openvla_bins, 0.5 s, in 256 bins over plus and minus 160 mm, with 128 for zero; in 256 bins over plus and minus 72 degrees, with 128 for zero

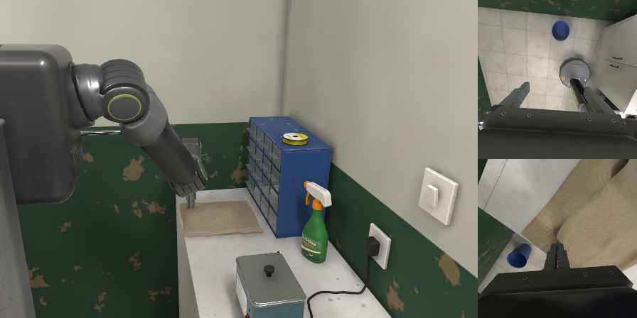R -170 159 1443, -3 94 34, 84 20 -50, 2. L -824 -132 911, -3 94 34, 98 -5 22, 110. Camera 1576, 3 -94 -34

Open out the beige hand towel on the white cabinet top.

129 123 124 130 130 129 0 128 128 128 128 128 128 255
